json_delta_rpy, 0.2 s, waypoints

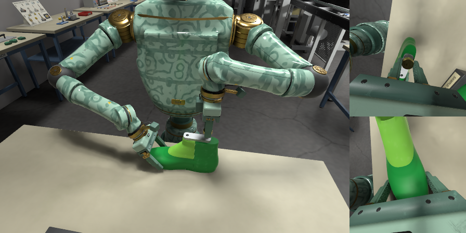R 375 -28 22, 2 61 -79, 100 -3 0, 88. L 380 128 174, 0 -1 -100, 100 5 0, 29. Base. Camera 913 101 597, -81 -12 -58, -15 99 0

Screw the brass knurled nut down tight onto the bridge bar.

{"right": {"position": {"x": -0.2, "y": 0.7, "z": -0.3}, "grip": 0.71}, "left": {"position": {"x": 0.5, "y": 0.1, "z": -6.7}, "rotation": {"roll": 0.0, "pitch": -0.1, "yaw": 0.0}, "grip": 0.00}}
